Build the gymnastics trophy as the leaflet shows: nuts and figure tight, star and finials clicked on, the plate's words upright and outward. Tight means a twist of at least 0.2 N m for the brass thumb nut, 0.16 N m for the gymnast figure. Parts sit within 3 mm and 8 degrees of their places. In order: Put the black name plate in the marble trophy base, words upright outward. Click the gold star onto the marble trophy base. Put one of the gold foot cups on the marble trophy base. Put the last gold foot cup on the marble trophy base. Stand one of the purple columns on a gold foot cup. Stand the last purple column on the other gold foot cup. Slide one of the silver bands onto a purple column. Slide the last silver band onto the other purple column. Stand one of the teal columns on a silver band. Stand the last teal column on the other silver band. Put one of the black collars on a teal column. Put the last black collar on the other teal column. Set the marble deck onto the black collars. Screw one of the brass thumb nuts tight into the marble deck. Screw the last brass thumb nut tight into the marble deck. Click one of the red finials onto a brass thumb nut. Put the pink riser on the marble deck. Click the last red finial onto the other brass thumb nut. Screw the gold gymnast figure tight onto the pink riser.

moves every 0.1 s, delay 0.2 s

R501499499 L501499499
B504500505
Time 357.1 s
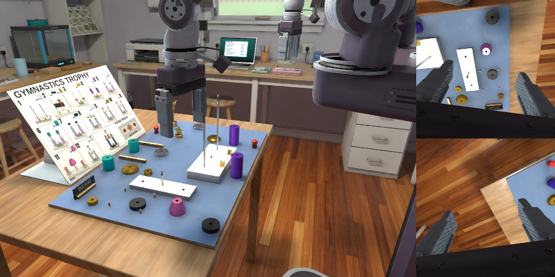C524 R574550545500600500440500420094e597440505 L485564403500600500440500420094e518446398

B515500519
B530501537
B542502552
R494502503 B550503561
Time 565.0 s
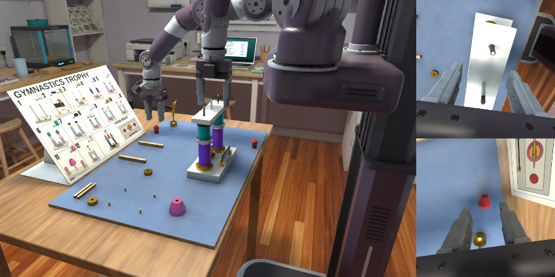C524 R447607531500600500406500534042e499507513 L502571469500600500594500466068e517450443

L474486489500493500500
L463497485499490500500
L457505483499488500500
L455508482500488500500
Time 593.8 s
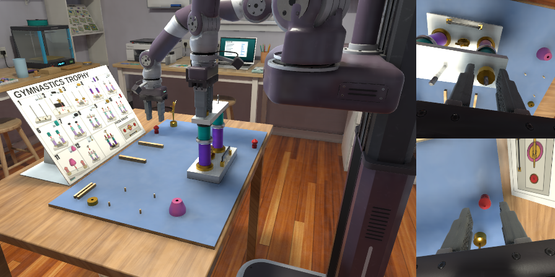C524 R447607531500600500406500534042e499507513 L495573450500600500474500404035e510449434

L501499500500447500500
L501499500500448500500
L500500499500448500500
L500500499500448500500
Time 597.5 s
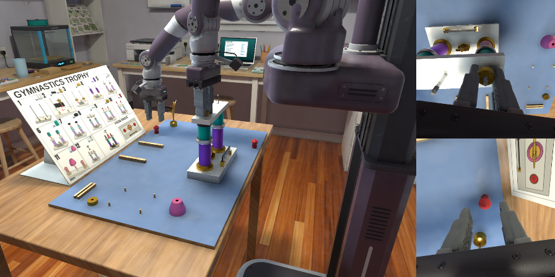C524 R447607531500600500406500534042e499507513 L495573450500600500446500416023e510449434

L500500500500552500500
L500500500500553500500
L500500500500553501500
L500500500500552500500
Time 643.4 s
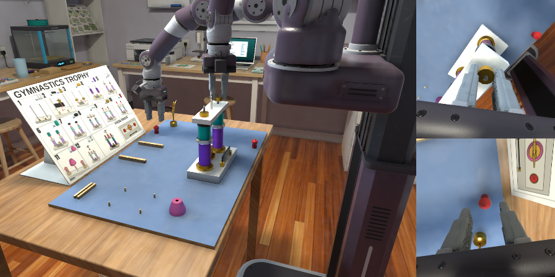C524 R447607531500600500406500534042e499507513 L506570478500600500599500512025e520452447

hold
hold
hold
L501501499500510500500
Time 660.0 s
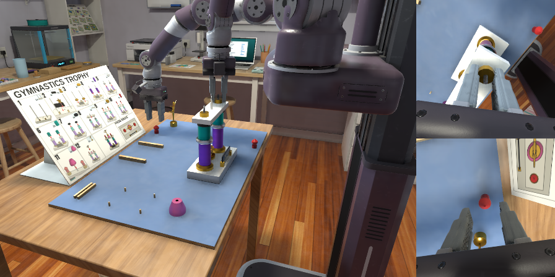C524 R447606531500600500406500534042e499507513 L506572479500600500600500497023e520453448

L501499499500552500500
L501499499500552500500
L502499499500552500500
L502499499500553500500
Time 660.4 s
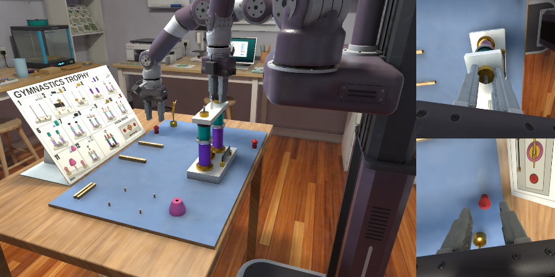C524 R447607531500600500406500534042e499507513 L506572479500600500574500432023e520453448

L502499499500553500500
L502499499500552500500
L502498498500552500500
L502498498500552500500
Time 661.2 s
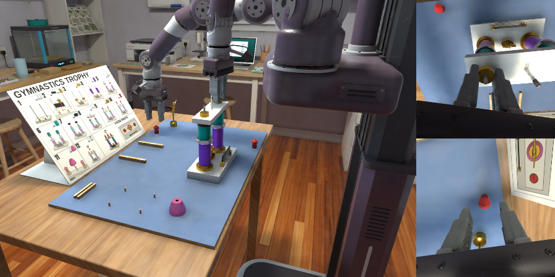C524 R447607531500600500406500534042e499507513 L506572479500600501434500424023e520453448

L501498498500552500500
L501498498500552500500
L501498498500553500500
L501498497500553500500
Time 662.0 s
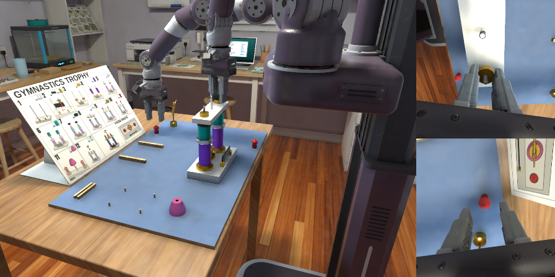C524 R447607531500600500406500534042e499507513 L506572479500600500422500562023e520453448

L501497498500553501500
L501497498500553500500
L500497498500552500500
L500497498500552500500
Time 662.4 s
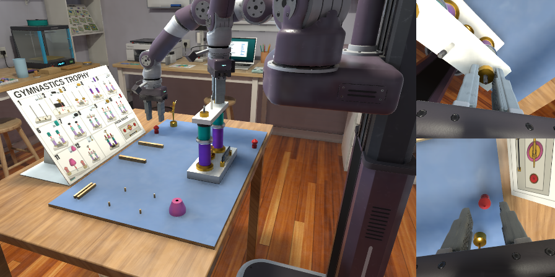C524 R447607531500600500406500534042e499507513 L506572479500600500488500599023e520453448

L500497498500552501500
L500497498500547501500
L500498498500537500500
L501498498500523500515
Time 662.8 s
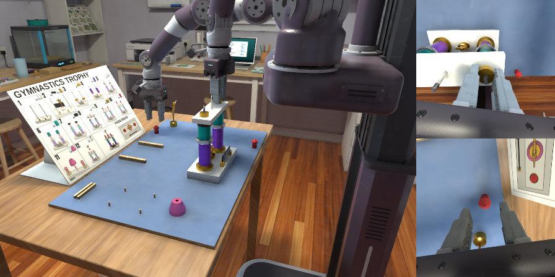C524 R447607531500600500406500534042e499507513 L506572479500600500559500581023e520453448

L501498498500510500512
hold
L500499499
L500499500500494500500
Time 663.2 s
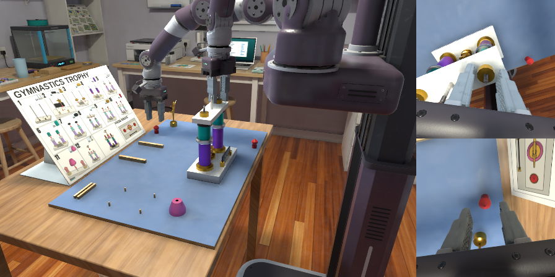C524 R447606531500600500406500534042e499507513 L506572478500600500580500560035e520453448

L501499500500484500500
L501499499500471500500
L501499498500458500500
L501499499500450500500
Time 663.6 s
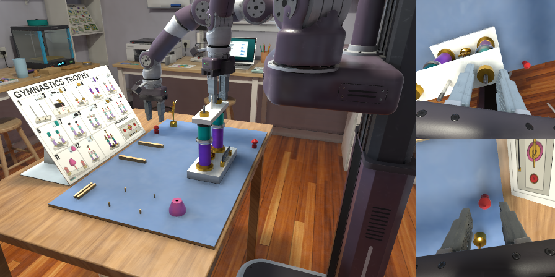C524 R447607531500600500406500534042e499507513 L506572479500600500573500568035e520453448

L501500499500448500500
L501500499500448500500
L500499499500448500500
L500499499500447500500
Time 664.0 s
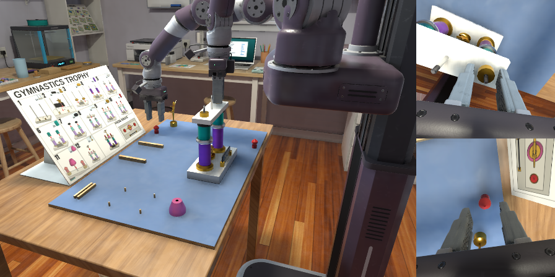C524 R447607531500600500406500534042e499507513 L506572479500600500505500600035e520453448

L501499499500447500500
L501499499500448500500
L501499499500448500500
L501500498500448500500
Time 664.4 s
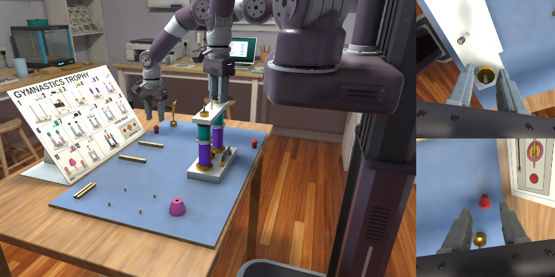C524 R447607531500600500406500534042e499507513 L506572479500600500434500575035e520453448

L501499499500448500500
L501499499500447500500
L501499499500447500500
L501499498500448500500
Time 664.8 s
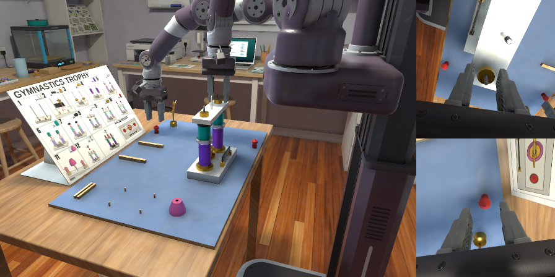C524 R447607531500600500406500534042e499507513 L506572479500600500402500518035e520453448

L500499499500448500500
L500499499500448500500
L500500499501448500500
L501499499501447500500
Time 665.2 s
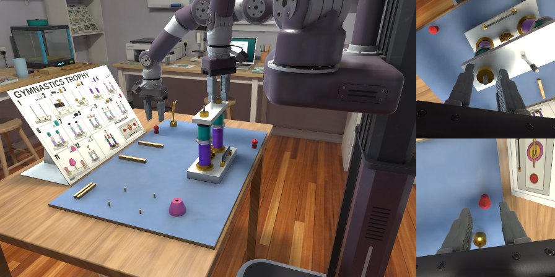C524 R447606531500600500406500534042e499507513 L506572479500600500417500444035e520453448

L501499499500447500500
L501499499500448500500
L500499499500448500500
L500499499501448500500
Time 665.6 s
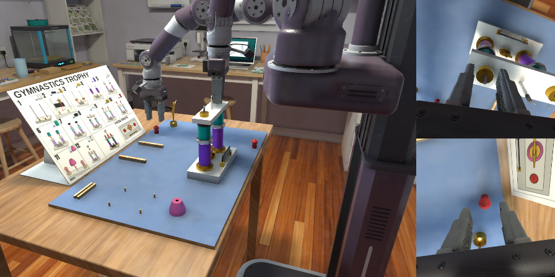C524 R447606531500600500406500534042e499507513 L506572479500600500489500401035e520453448

L501499499501448500500
L501499499500447500500
L501499499500447500500
Re500502501 L501499500500448500500e498499504
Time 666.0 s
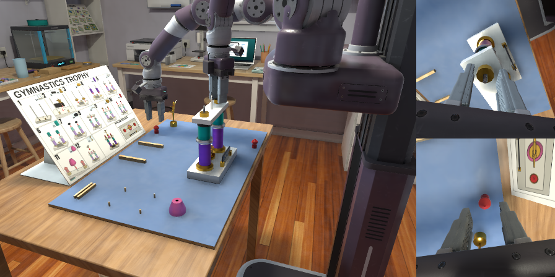C524 R447607531500600500406500534042e499507513 L506572478500600500561500420035e520453448

L501499500500448500500
L501500499500453500500
L501500498500464501500
L501499498500477501500
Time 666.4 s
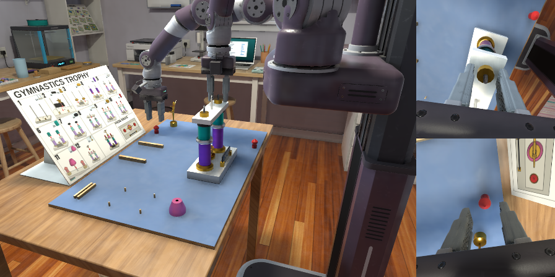C524 R447606531500600500406500534042e499507513 L506572479500600500597500476035e520453448

L501499499500490500500
hold
hold
hold
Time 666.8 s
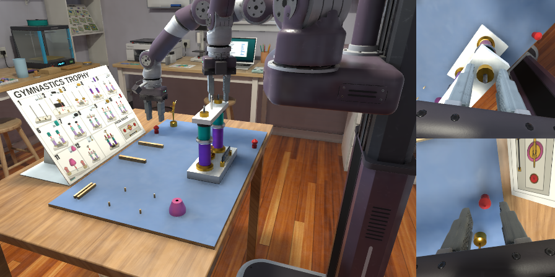C524 R447606531500600500406500534042e499507513 L506572479500600500599500513035e520453448

L500499499500500500465
hold
hold
hold
L501499499501506500500
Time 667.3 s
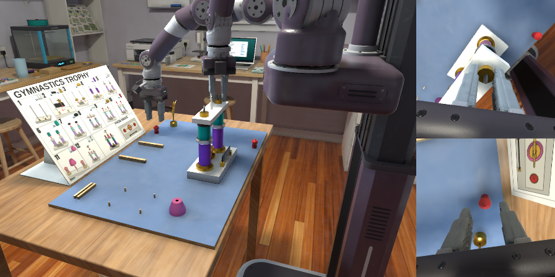C524 R447606531500600500406500534042e499507513 L506572479500600500599500513025e520453449

L501499499501516500500
L501499499500529500500
L501499498500542500500
L501500498500549500500
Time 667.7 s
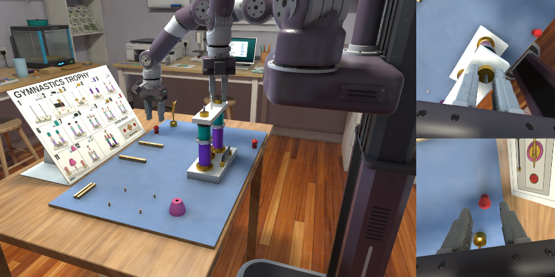C524 R447607531500600500406500534042e499507513 L506572479500600500600500502025e520453448

L501500498500552500500
L501500498500552500500
L501500498500552500500
L501500499500552500500
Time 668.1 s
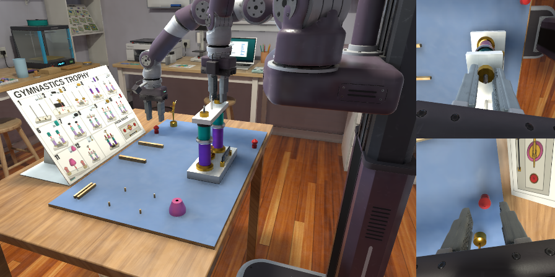C524 R447607531500600500406500534042e499507513 L506572479500600500580500439025e520453448

L501500499500553500500
L501500499500553500500
L501500498500552500500
L501500498500552501500
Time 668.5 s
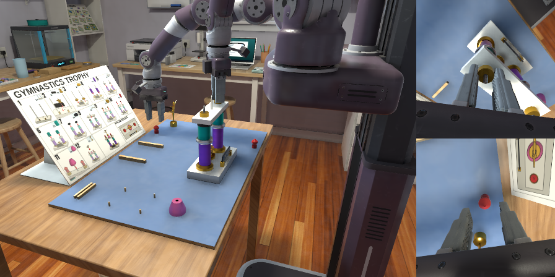C524 R447607531500600500406500534042e499507513 L506572479500600500515500401024e520453448

L501500498500553501500
L501500498499553500500
L501500498499552500500
L501500498500552500500
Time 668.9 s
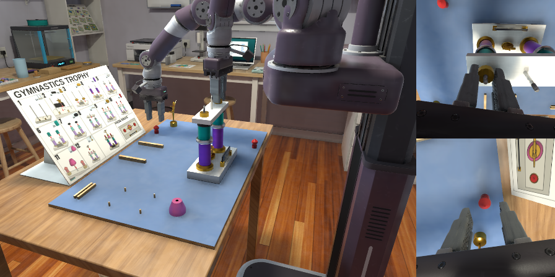C524 R447607531500600500406500534042e499507513 L506572479500600501442500418023e520453448

L501500498500553500500
L501500498500553500500
L501500498500552500500
L501500498500552501500
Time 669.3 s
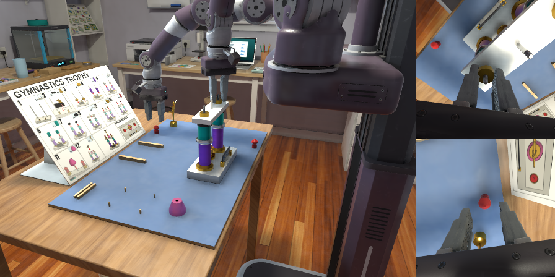C524 R447607531500600500406500534042e499507513 L506572479500600500402500482023e520453448

L501500498500552501500
L501500498500553500500
L501500498499553500500
L501500498500552500500
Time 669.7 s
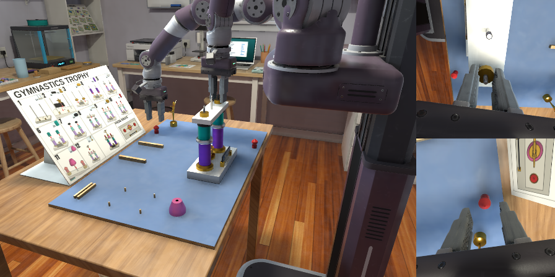C524 R447607531500600500406500534042e499507513 L506572479500600500411500546023e520453448

L501500498500552500500
L501500498500553500500
L501500498500553501500
L501500498500552501500
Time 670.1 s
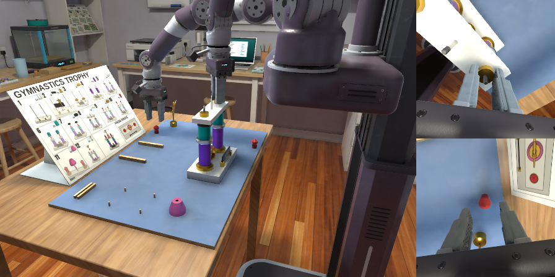C524 R447607531500600500406500534042e499507513 L506572479500600500478500597023e520453448

L501500498500552500500
L501500498500547500500
L501500498500537500500
L501500498500523500514
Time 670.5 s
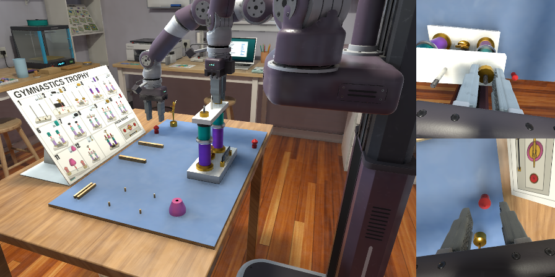C524 R447607531500600500406500534042e499507513 L506572479500600500543500590023e520453448

L501500498500510500512
hold
L501499500500500500500
L501499500500494500500
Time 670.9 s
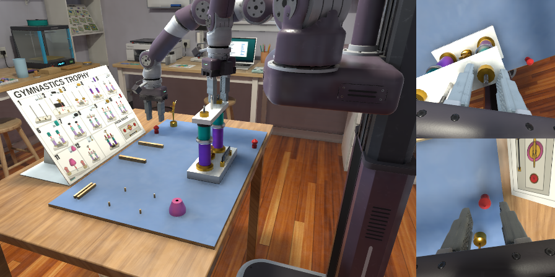C524 R447606531500600500406500534042e499507513 L506572478500600500579500561035e520453448

L500499499500484500500
L500499499500471500500
R501499499 L501499499500458500500
L501499499500450500500
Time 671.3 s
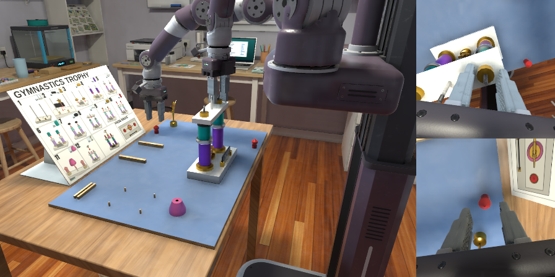C524 R447607531500600500406500534042e499507513 L506572479500600500576500565035e520453448

L501499499500448500500
L501499499500448500500
L501500499500448500500
L501500498500448500500
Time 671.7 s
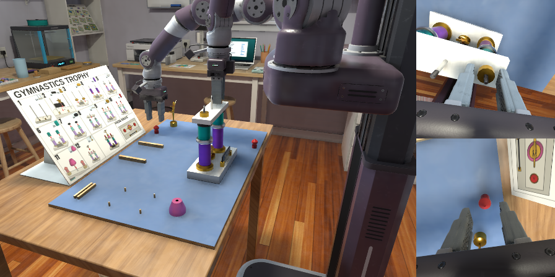C524 R447607531500600500406500534042e499507513 L506572479500600500514500599035e520453448

L500499498500447500500
L500499499500447500500
L501499499500448500500
L501499499500448500500
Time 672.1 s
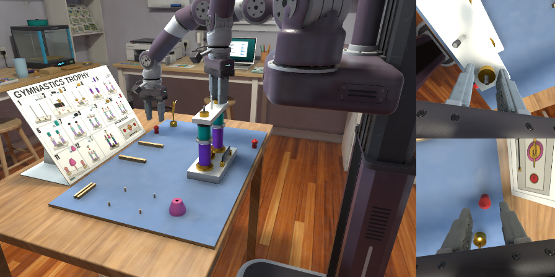C524 R447607531500600500406500534042e499507513 L506572478500600500441500581035e520453448

L501499500500448500500
L500499500500447500500
L500499499500447500500
L501500498500448500500
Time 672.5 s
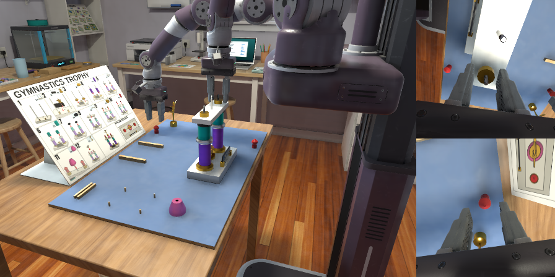C524 R447607531500600500406500534042e499507513 L506572479500600500402500518035e520453448

L501500498500448500500
L501499499500448500500
L500499499500448500500
L500499499501448500500
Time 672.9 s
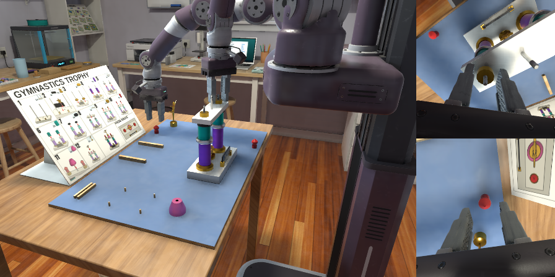C524 R447607531500600500406500534042e499507513 L506572479500600500417500444035e520453448

L501499499501447500500
L501499499500447500500
L501500499500448500500
L501500499500448500500
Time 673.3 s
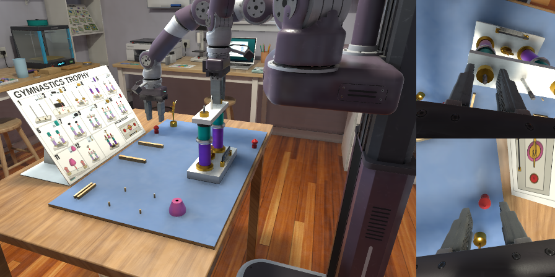C524 R447607531500600500406500534042e499507513 L506572479500600500479500402035e520453448

L501499499500448500500
L501499499500448500500
L501499499501447500500
L501499499501447501500
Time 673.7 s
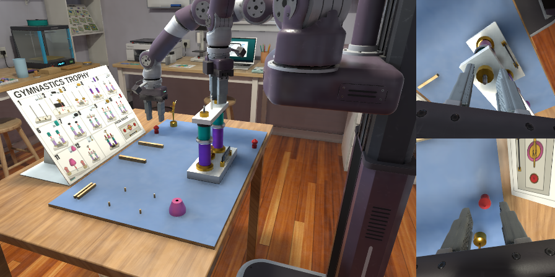C524 R447607531500600500406500534042e499507513 L506572478500600500553500415035e520454448

L500499499500448500500
L501500499500454500500
L501500499500463500500
L501499499500477500500
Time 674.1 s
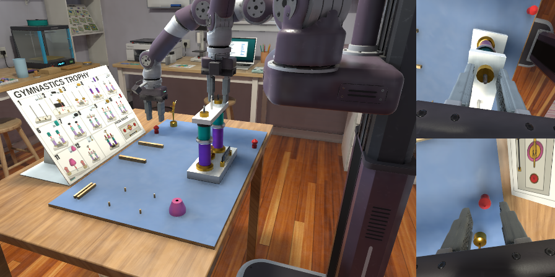C524 R447607531500600500406500534042e499507513 L506572479500600500597500476035e520453448

L500499499500490500500
hold
hold
L501499499
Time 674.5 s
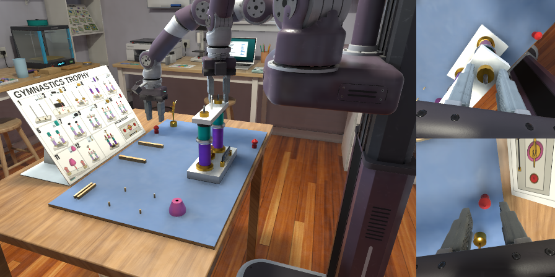C524 R447607531500600500406500534042e499507513 L506572479500600500599500513035e520454448

L501499499500500500465
hold
hold
hold
L501499499500506500500
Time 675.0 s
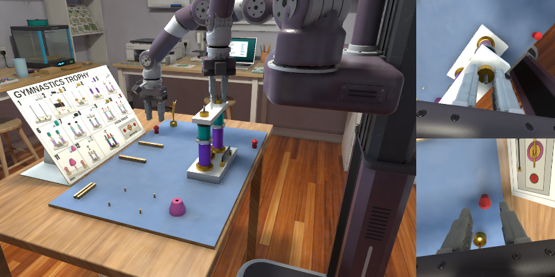C524 R447607531500600500406500534042e499507513 L506572479500600500599500513025e520454448

L501499499500516500500
L501499499500529500500
Re500502501 L501499499501542500500e498499503
L501499499501550500500
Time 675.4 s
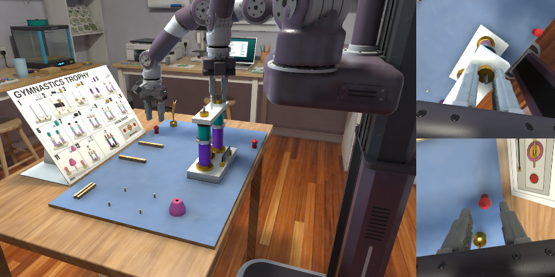C524 R447607531500600500406500534042e499507513 L506572479500600500600500507025e520454448

L501499499500552500500
L501500499500552500500
L501500498500552500500
L501500498500552500500
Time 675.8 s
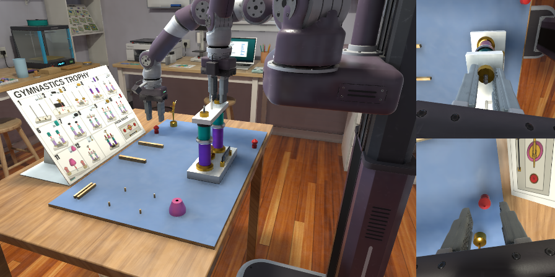C524 R447607531500600500406500534042e499507513 L506572479500600500580500439024e520453448

L501500498500553500500
L501499498500553500500
L501499498500552500500
L501499498500552500500
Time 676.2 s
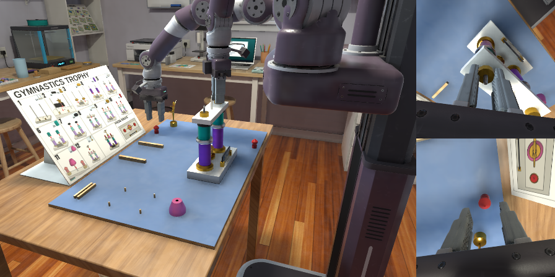C524 R447607531500600500406500534042e499507513 L506572479500600500525500403023e520453448

L501499498500553500500
L501499498500553501500
L501499498500552501500
L501499498500552500500
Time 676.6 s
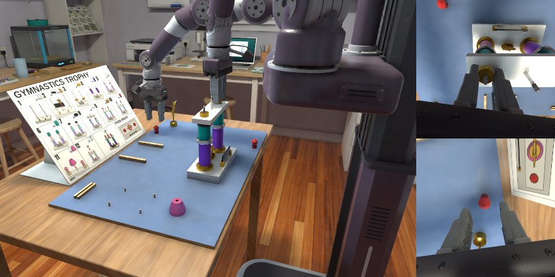C524 R447607531500600500406500534042e499507513 L506572479500600500442500418023e520453448

L501499498499553500500
L501499498499553500500
L501499498500552500500
L501499498500552500500
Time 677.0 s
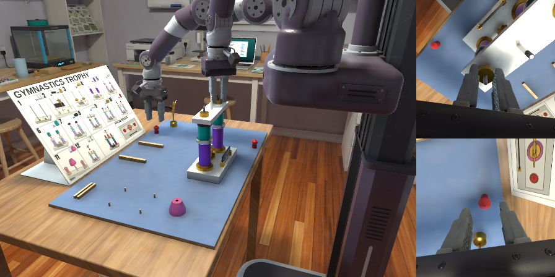C524 R447607531500600500406500534042e499507513 L506572479500600500402500482023e520453448

L501499498500552500500
L501499498500553500500
L501499498500553500500
L500499498500552501500
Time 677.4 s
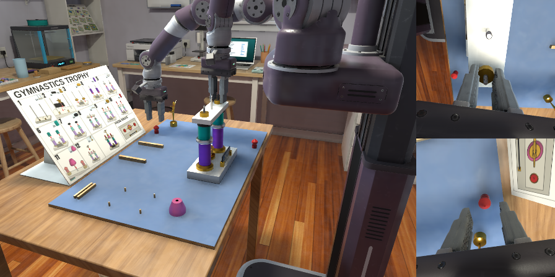C524 R447607531500600500406500534042e499507513 L506572479500600500416500555023e520453448

L500500498500552501500
L500500498500553500500
L500500498500553500500
L500500498500552500500
